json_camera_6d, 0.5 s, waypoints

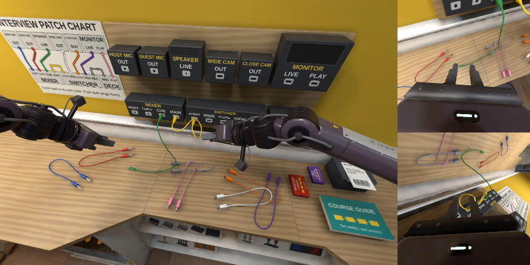R 36 18 591, -63 9 77, -77 -17 -62, 25. L -313 29 586, 30 25 92, 85 37 -38, 28. Base. Head -2 44. Camera 656, 0 -72 -70
{"right": {"position": [0.036, 0.018, 0.591], "rotation": [-0.074, 0.982, -0.173, -0.770, -0.167, -0.616], "gripper": 0.025}, "left": {"position": [-0.313, 0.029, 0.586], "rotation": [0.439, -0.893, 0.100, 0.845, 0.372, -0.383], "gripper": 0.028}, "base": [0.000, 0.000, 0.000], "head": [-0.042, 0.768]}

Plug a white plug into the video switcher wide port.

{"right": {"position": [0.047, 0.051, 0.591], "rotation": [0.211, 0.976, -0.062, -0.734, 0.116, -0.669], "gripper": 0.027}, "left": {"position": [-0.313, 0.029, 0.586], "rotation": [0.438, -0.893, 0.100, 0.845, 0.372, -0.383], "gripper": 0.028}, "base": [0.000, 0.000, 0.000], "head": [-0.042, 0.768]}
